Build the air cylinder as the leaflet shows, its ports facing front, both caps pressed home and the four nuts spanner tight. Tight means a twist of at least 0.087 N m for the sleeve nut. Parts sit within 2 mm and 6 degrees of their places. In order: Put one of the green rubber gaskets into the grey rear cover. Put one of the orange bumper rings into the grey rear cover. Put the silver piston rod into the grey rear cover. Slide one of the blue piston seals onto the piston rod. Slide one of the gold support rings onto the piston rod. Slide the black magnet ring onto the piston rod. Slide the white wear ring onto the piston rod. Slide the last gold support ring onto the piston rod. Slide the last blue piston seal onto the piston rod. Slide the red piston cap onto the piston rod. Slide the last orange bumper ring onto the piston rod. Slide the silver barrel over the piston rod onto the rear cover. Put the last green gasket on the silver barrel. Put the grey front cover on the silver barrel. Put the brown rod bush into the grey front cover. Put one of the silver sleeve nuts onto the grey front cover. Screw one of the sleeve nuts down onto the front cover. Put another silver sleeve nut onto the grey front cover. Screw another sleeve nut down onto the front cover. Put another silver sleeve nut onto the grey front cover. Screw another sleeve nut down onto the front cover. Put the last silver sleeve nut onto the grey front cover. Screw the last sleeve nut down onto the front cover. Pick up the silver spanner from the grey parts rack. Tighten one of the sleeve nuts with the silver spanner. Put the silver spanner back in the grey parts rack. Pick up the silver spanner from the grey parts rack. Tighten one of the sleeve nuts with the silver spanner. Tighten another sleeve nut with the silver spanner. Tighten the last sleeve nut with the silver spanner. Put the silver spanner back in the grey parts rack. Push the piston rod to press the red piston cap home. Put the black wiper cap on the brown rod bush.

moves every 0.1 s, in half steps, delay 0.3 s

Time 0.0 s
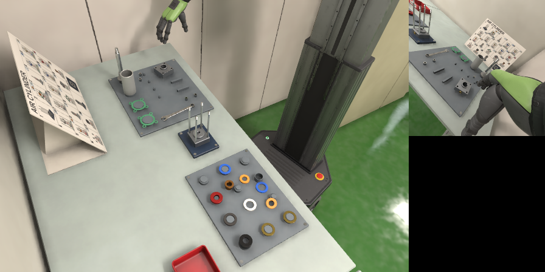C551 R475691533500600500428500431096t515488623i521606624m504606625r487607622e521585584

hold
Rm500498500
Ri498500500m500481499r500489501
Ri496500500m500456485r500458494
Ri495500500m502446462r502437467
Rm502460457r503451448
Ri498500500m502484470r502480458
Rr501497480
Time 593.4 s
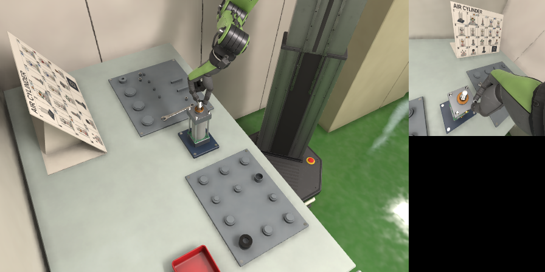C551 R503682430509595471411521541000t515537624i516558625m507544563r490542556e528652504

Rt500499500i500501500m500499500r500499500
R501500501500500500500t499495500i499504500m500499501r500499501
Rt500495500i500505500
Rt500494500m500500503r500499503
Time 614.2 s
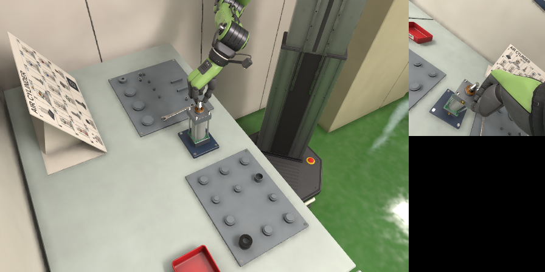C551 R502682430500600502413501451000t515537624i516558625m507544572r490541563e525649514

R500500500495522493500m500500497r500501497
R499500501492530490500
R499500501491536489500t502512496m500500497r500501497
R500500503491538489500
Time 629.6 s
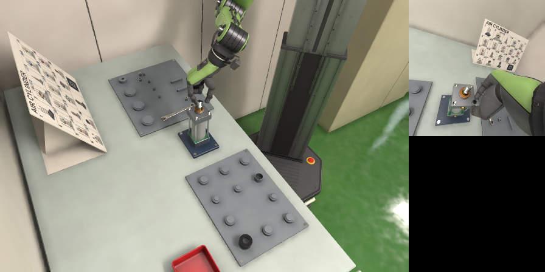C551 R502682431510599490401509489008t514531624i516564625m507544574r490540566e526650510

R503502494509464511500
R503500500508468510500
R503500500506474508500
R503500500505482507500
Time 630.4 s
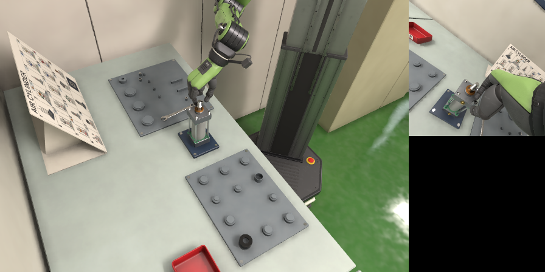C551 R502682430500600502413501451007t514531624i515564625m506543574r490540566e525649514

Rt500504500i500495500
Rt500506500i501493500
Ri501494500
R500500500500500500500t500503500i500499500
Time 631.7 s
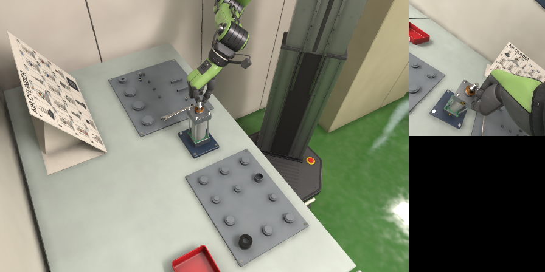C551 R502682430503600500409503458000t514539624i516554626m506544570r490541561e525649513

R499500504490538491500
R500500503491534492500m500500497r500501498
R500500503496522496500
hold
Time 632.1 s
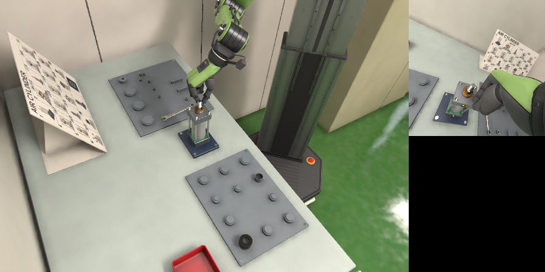C551 R502682430509599492402508483000t513541623i516554626m506544566r490541558e526650511

Rm500501498r500501499
R501500501500500500500
hold
R501500501500502500500
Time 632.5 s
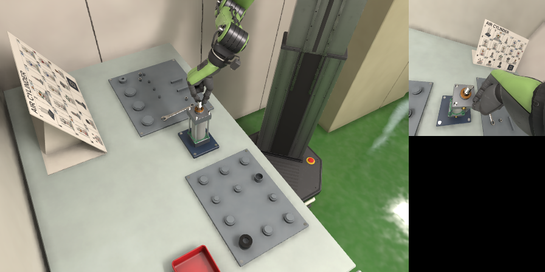C551 R502682430511599487401511496000t513541624i516553626m506544564r490542557e526650510

R501500501497514497500
R501500501493530493500
R503500503491538492500
R503500503491538492500
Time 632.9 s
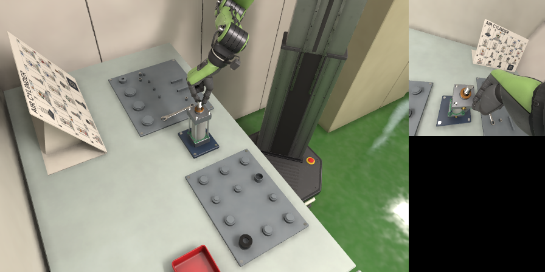C551 R502682430511598486401511497000t514540624i516554626m506545562r490543556e526650510

R504500501493538493500
R504500501493538493500
R503502500493540493500
R503502500494538495500i502486495
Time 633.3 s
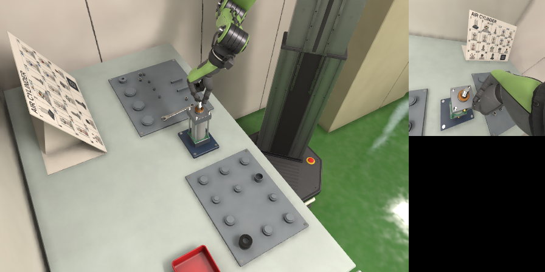C551 R502682430512597477404517522000t514540624i516554626m506545562r490543556e527651507

R504502501496532496500
R503502500496524496500
R503502500497514497500
hold
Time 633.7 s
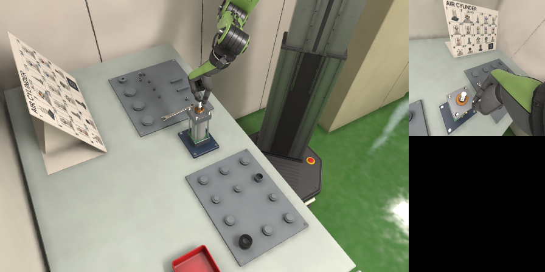C551 R503682430508595470414522546000t514541624i516554626m506545562r490543556e528652504

hold
hold
hold
Rt501506498i502491496m500500503r500499502
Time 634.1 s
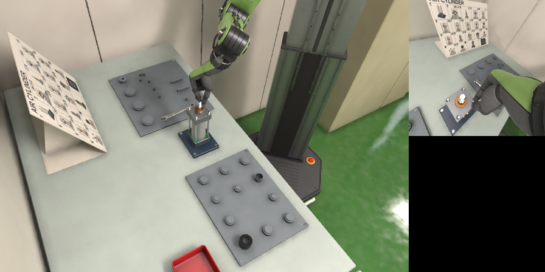C551 R503682430507594467419524553000t515541624i516554626m506545562r490543556e529652503

Rt500497500i500501499m500499506r500498506
Rt500490501i499508500m500497509r500497507
Rt500490501i499508500m500499508r500498507
Ri499507500m500500506r500500505
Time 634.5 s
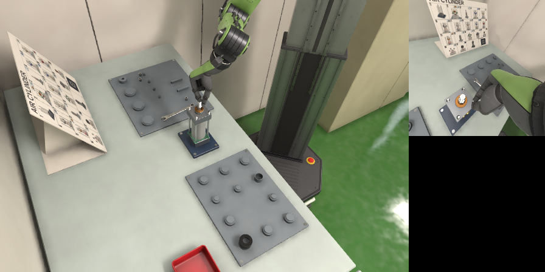C551 R503682430507594467419524553000t515540624i516555626m506544565r490541558e529652503

Ri499503500m500501502
Ri500501500m500501501
R500500500500498500500
R500498500501490501500i500499500
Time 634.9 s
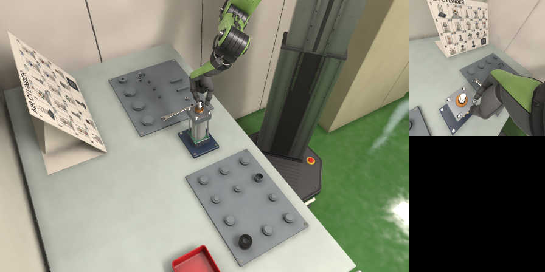C551 R503683430507594467419524553008t515530625i515564626m506543574r490540566e529653503

R499498499503482503500
R499498499504472504500
R499500499506466505500
R499500499509462505500
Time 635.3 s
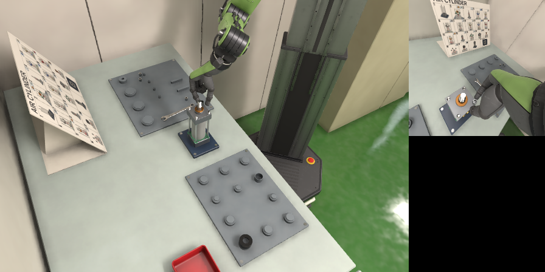C551 R503682430508595468416523550008t515530625i515563626m506544574r490540566e529652503

R500500497509460505500
R500498497507460507500
R500498497507462507500
R500500497509462508500
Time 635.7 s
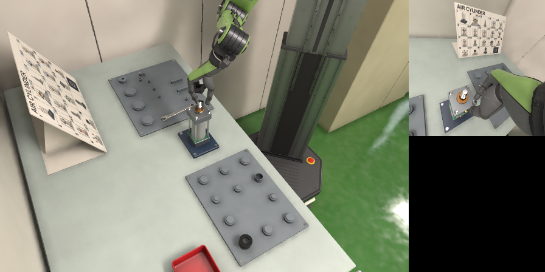C551 R503682430512597477405518525008t515530625i515563626m506544574r490540566e527651507

R500500497509462508500
R501500496508462510500
R503500494508464510500
R503500494508464510500
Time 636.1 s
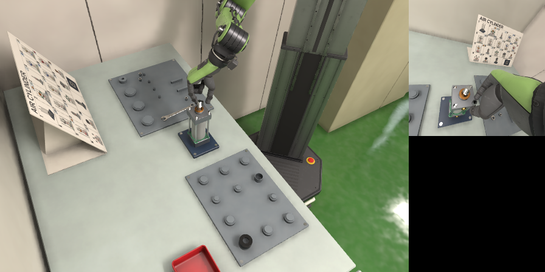C551 R502682430511598487401511499008t515530625i515563626m507544574r490540566e526650509

R502500491508462510500
R504500490509462511500
R504502496509464511500
R503500500508470510500
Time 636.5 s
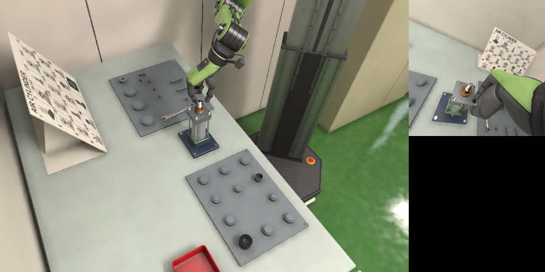C551 R502682430507600495404505473008t515530625i515563626m507544574r490540566e525649512

R501500501505478507500
R501500499503488503500
R501500499501496501500
hold
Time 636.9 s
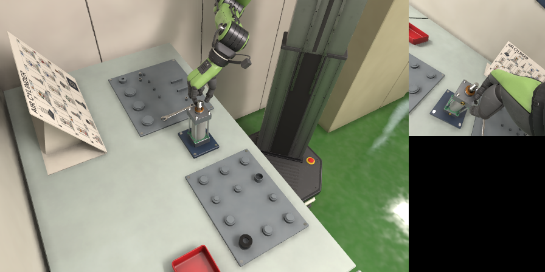C551 R502682430501600502412501452008t515530625i515563626m506544574r490540566e525649514

hold
Rt500505500i501495500
Rt500506500i501494500
Rt500502499i500498499
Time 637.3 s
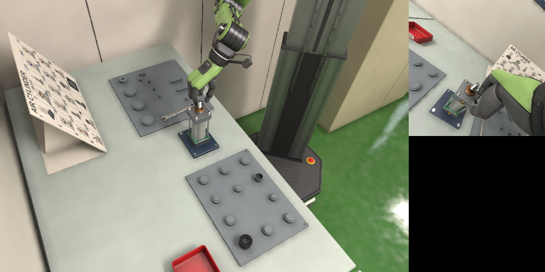C551 R503682430500600503413501451008t515530625i515563626m506544574r490540566e525649514

Rt501506498i501494498m500500499r500500499
R501500499500502500500t501509497i502490497m500500497r500500497
R500500500497508497500t501512496i502487496
R500500500494516495500m500500497r500500497
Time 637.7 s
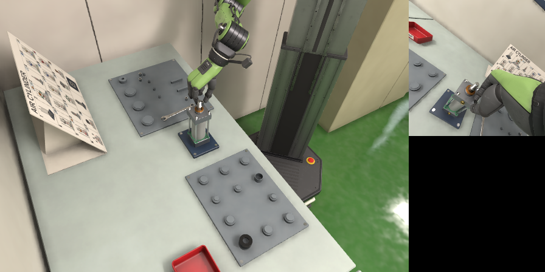C551 R502682430500600503413501451001t515535624i516559625m506544574r490540566e525649514

R500500503494526492500m500500497r500500497
R500500503492534490500m500500497
R500500503491536489500t502510497m500500497r500500497
R500500503491538489500m500500497
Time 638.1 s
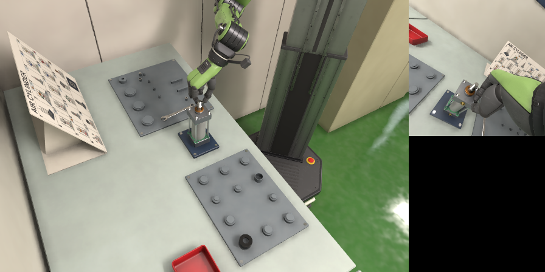C551 R502682430504600499408503461000t515537623i516557625m507544570r490540562e525649513

R500500503491538489500m500500497r500501497
R501500501492534490500
R501500501496522496500m500500497r500501498
R501500501499508499500
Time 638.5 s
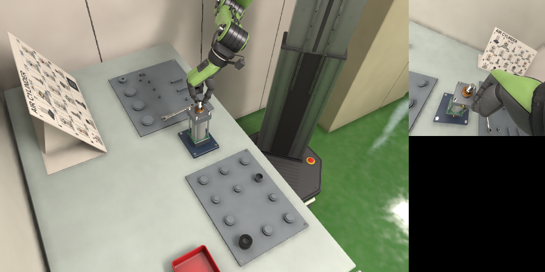C551 R502682430509599492402508483000t515539623i516556625m507544567r490540559e526650511

hold
Rm500501499r500501499
R500498500500502500500
R501500501497516497500
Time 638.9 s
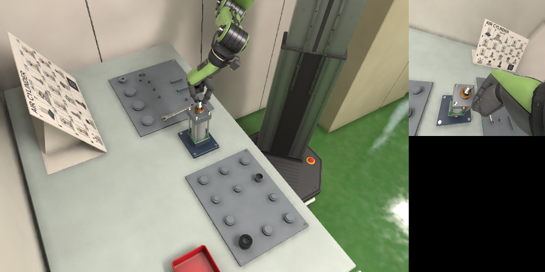C551 R503683430511599487401511496000t515540623i516555624m507544563r490542557e526650510

R501500501493530493500
R501500501491536492500
R503500503491538492500
R503500503493538493500
R503500503493538493500
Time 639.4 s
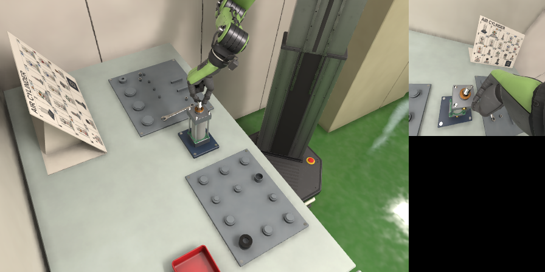C551 R502683430512598482401514509000t515540623i516555624m507545563r490543556e527651508

R501500501493540493500t501508498r500501500
R501500501494538495500
R503500500496532496500
R503500500496524496500t501507497
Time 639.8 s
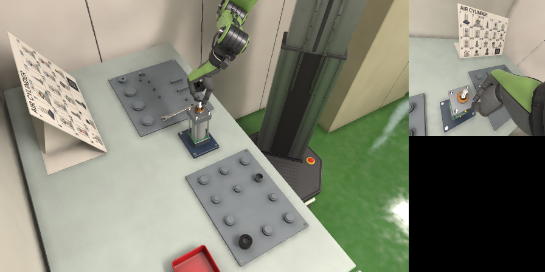C551 R503683430511596473408520535000t515540623i516555624m507545563r490543556e528652505

Rt502505498i501493498
R501500499499504499500t501504499i501494498
hold
R501502499500500500500t501503499
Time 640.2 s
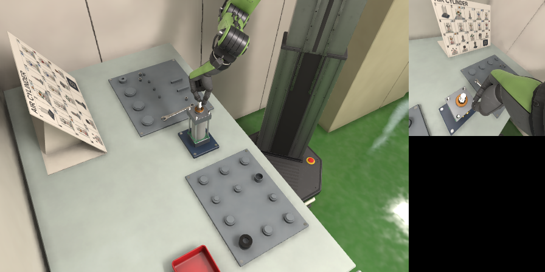C551 R503682430507594468418524553000t514540623i516555624m507545563r490544556e529652503

Rt501502499i501496499
Rt500501500i500499500
Rt500498500i500502500m500500501r500499501
Rt500497500i499503500
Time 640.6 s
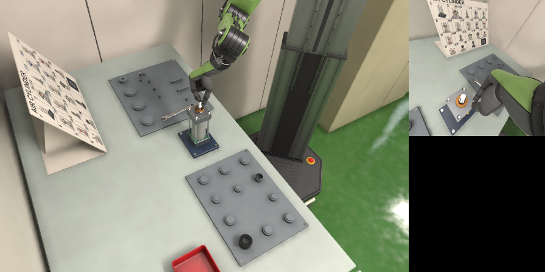C551 R503682430507594468419524553000t514540623i516555625m507545563r490544556e529652503

Rt500495500i499504500m500499501
Rt500495500i499504500m500499503r500499502
Rt500495501m500499505r500499505
Ri500502500m499499507r500499505
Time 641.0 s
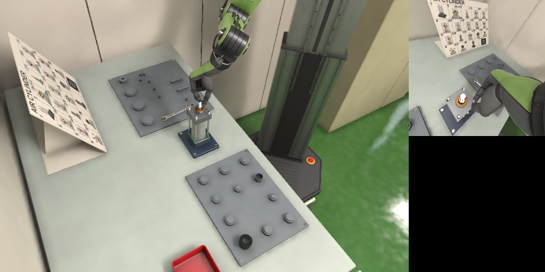C551 R503682430507594468419524553000t514538623i516558625m507545564r490543557e529652503

Rt501498501m499500506r500499505
R500498500501492501500t501499500i500501500m500500504r500499504
R500498500503482503500m500500502r500499503
R499498499504472504500t500499500m500500502
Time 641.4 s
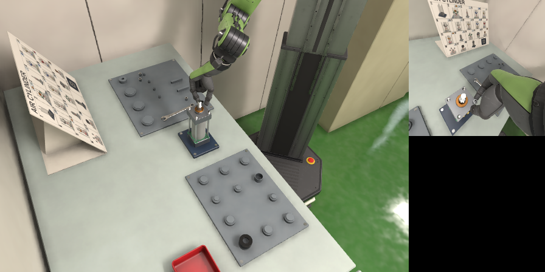C551 R503683430507594468419524553006t514532624i515562625m506544571r490541562e529653503

R499500499506464505500m500500501r500500501
R499500499507462507500
R499500499507462507500
R500498497507462507500
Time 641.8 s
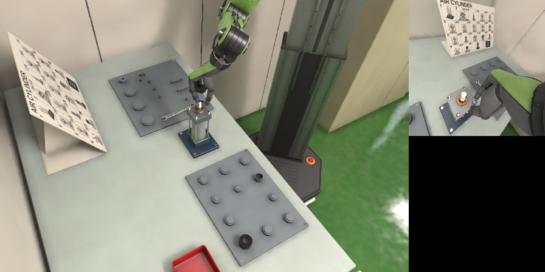C551 R503682430510595471411521541007t515531624i515563625m506544574r490540565e528652505

R500498497509460508500
R501500499509462508500
R503500497509462508500
R501500496509462508500
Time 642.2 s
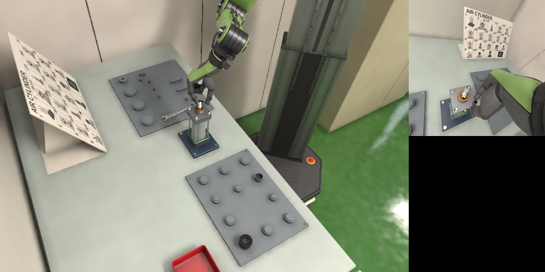C551 R503682430512597480402515516008t515531624i515563625m506544574r490540566e527651508

R501498493508462510500
R502500491508462510500
R502500491508464510500
R503500497509464511500
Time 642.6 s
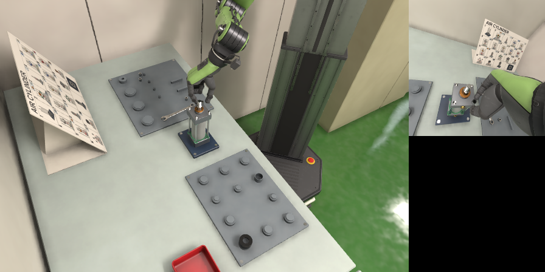C551 R502682431510599490401509489008t515531624i516563625m507544574r490540566e526650511

R503500500509464511500
R503500500508470510500
R501500499505478507500
R501500499504488504500
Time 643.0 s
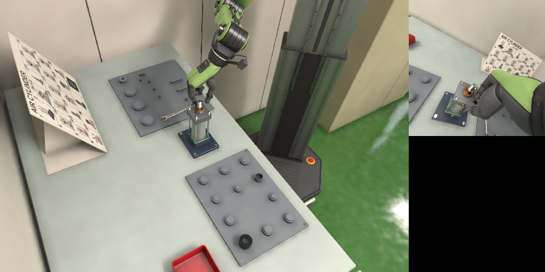C551 R502682430505600498406504466008t515531624i515563625m506544574r490540566e525649513

R501500499501496501500
hold
hold
R500502500
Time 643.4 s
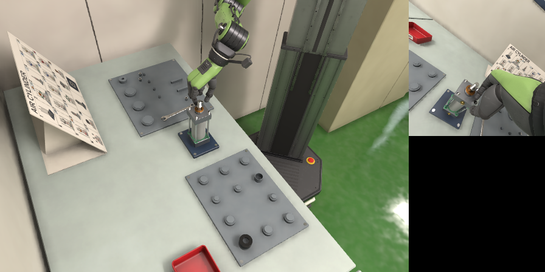C551 R502682430500600503413501451008t515531624i515563625m506544574r490540566e525649514

hold
hold
hold
Rt500505500i500496500
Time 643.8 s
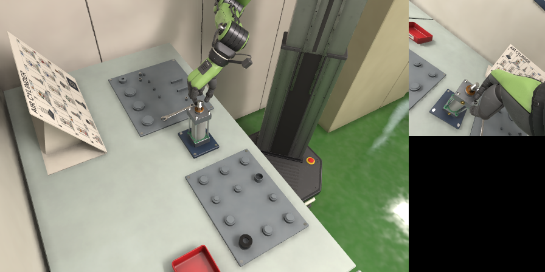C551 R502682430500600502413501451008t515531624i515563625m506544574r490540566e525649514

hold
Rt500505500i500496500
Rt500502500i500499500
Rt501506498i501494498m500500499r500500499
Rt500501500i500499500m499500500r501500500
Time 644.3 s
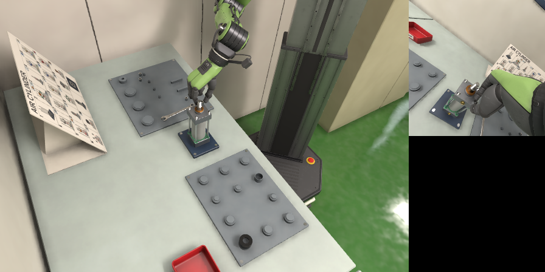C551 R502682430500600502413501451001t515535624i516559625m506544574r490540566e525649514

Rt500505499i501495499m500500499r500500499
Rt501509497i502491497m500500497r500500497
R500502500500506497500t501511496i502489496
R500502500498512496500m500500497r500500497
R500500500495522493500m500500497r500500497
